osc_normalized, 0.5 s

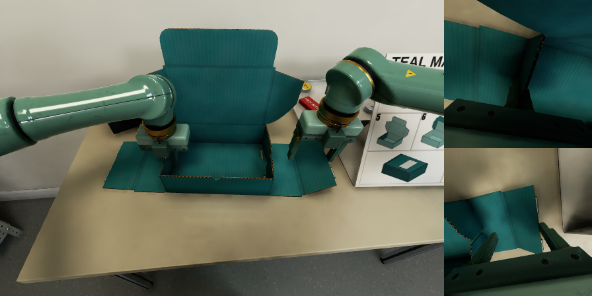R 511 -218 60, 0 3 -100, -3 -100 -3, 87. L 522 131 15, 0 0 -100, -2 -100 0, 3. Base. Head 0 50. Camera 202 -1 455, 64 0 -77, 0 -100 0

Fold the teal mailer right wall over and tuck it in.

[0.008, 0.080, 0.094, 0.000, 0.000, 0.000, -0.55, 0.000, 0.000, 0.000, 0.000, 0.000, 0.000, 1.00, 0.000, 0.000, 0.000, 0.000, 0.000]
